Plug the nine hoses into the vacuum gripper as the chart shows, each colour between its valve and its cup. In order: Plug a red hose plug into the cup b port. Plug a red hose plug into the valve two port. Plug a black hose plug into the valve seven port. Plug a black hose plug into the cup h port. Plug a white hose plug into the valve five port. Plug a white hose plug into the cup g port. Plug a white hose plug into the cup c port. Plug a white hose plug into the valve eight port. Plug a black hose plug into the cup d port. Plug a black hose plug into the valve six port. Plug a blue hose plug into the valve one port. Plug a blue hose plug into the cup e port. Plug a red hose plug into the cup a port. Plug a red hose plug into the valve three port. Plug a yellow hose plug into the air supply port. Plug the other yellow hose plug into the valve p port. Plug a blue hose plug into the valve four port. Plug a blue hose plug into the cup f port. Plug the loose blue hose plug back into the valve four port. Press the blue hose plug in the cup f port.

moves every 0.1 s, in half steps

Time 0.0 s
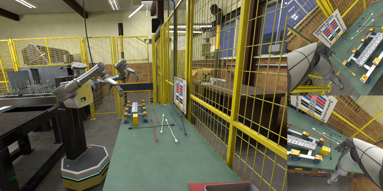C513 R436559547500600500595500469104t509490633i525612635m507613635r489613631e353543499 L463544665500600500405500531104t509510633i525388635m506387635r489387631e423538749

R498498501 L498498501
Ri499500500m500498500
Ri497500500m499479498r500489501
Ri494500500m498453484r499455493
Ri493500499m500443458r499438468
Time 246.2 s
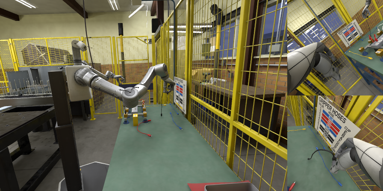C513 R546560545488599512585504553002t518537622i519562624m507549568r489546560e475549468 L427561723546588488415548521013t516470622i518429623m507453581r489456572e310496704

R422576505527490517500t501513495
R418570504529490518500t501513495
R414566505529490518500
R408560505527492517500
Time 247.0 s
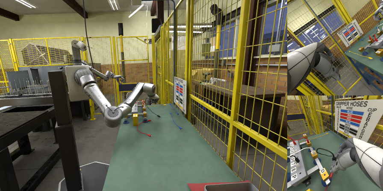C513 R507585550465583543577500563002t518537622i519562624m507549568r489546560e449574454 L427561723546588488415548521013t516470622i518429623m507453581r489456572e310496704

R417548512509498506500
R446550509t501511496i502490495e456538501
R479548503t501507498i501494498e473530508
R496532499t501506498i501495498
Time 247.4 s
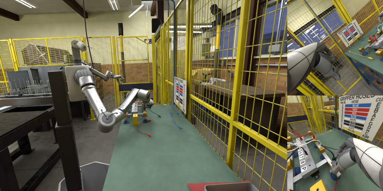C513 R498595552463582545577500564002t518537622i519562624m507549568r489546560e439582453 L427561723546588488415548521013t516470622i518429623m507453581r489456572e310497704

hold
hold
Ri501494497
hold
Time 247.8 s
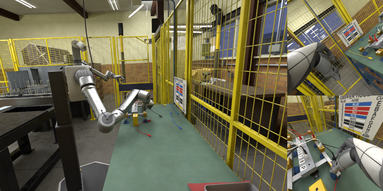C513 R498595552463582545577500564002t518537622i519563624m507549568r489546560e438583453 L427561723546588488415548521013t516470622i518429623m507453581r489456572e310497704

hold
hold
hold
hold
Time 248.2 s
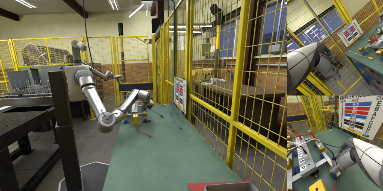C513 R498596552463582544577500564002t518537622i519563624m507549568r489546560e438583453 L427561723546588488415548521013t516470622i518429623m507453581r489456572e310497704

hold
hold
hold
hold
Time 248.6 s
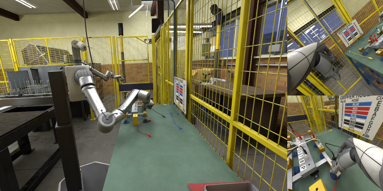C513 R498595552463582544577500564002t518537622i519563624m507549568r489546560e438583453 L427561723546588488415548521013t516470622i518429623m507453581r489456572e310497704

hold
hold
hold
hold
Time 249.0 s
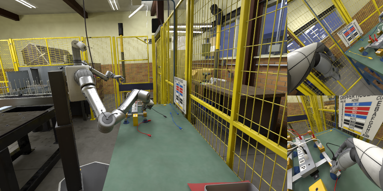C513 R498595552463582544577500564002t518537622i519563624m507549568r489546560e438583453 L427561723546588488415548521013t516470622i518429623m507453581r489456572e310497704

hold
hold
hold
hold
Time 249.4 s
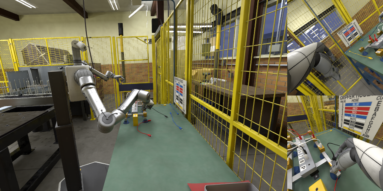C513 R498595552463582544577500564002t518537622i519563624m507549568r489546560e438583453 L427561723546588488415548521013t516470622i518429623m507453581r489456572e310497704

hold
hold
hold
hold
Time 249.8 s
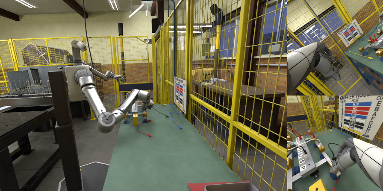C513 R498595552463582544577500564002t518537622i519563624m507549568r489546560e438583453 L427561723546588488415548521013t516470622i518429623m507453581r489456572e310497704

hold
hold
hold
hold
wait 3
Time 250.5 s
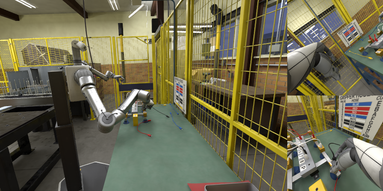C513 R498595552463582544577500564002t518537622i519563624m507549568r489546560e438583453 L427561723546588488415548521013t516470622i518429623m507453581r489456572e310497704

hold
hold
hold
hold
hold
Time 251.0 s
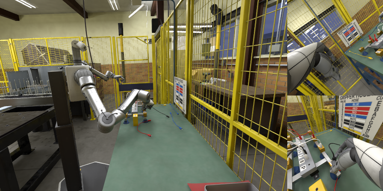C513 R498595552463582544577500564002t518537622i519563624m507549568r489546560e438583453 L427561723546588488415548521013t516470622i518429623m507453581r489456572e310497704

hold
hold
hold
hold
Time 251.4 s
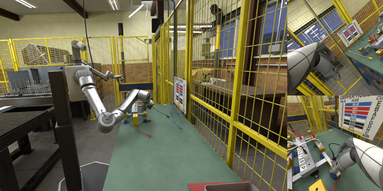C513 R498595552463582544577500564002t518537622i519563624m507549568r489546560e438583453 L427561723546588488415548521013t516470622i518429623m507453581r489456572e310497704

R500506494505500503500
R500512492511498507500
R500516492
R498514493503500503500
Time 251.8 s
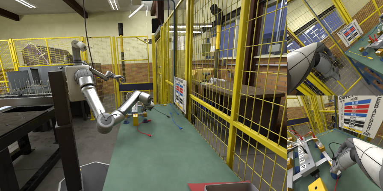C513 R498598551460578548576500565002t518537622i519563624m507549568r489546560e437584452 L427561723546588488415548521013t516470622i518429623m507453581r489456572e310497704

R497512497
R498510500
R500508500
R500506498
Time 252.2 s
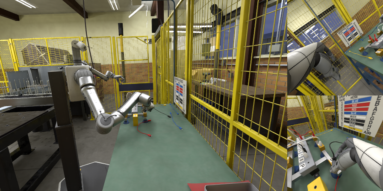C513 R498600552460578548576500564002t518537622i519563624m507549568r489546560e436585453 L427561723546588488415548521013t516470622i518429623m507453581r489456572e310497704

R499504498
Rt501507498i501493497
R499502498t501508497i501491496
Rt501509497i502490496
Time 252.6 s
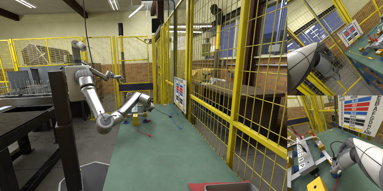C513 R498600552460578548576500564002t518537621i519562624m507549568r489546560e436585453 L427561723546588488415548521013t516470622i518429623m507453581r489456572e310497704

Rt501511496i502489495
Rt501512496i502488494
Rt501513496i502487494
Rt501513496
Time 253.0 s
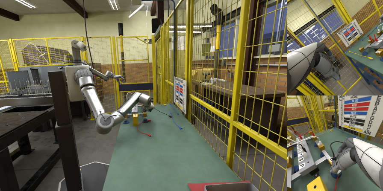C513 R498600551460578548576500564002t518538622i519562624m507549568r489546560e436585453 L427561723546588488415548521013t516470622i518429623m507453581r489456572e310497704

Rt501513495
hold
hold
hold
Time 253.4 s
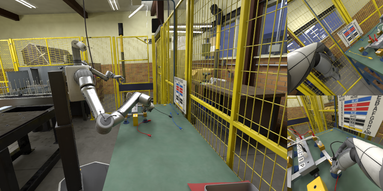C513 R498600551460578548576500564002t518537621i519562624m507549568r489546560e436585453 L427561723546588488415548521013t516470622i518429623m507453581r489456572e310497704

hold
hold
R499504498t502515494i503485492
R499506498t502520492i504481490
R499510498t502521491i504480489
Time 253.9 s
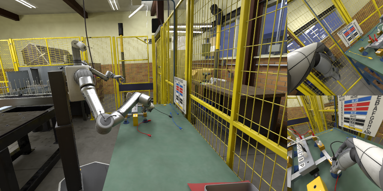C513 R498601551460578548577500564002t518538621i519562623m507549568r489546560e435585453 L427561723547588488415548521013t516470622i518429623m507453581r489456572e310497704

R499512498t502521491
R499514498t502521491
R499514498t503521491
R498514500t502521492
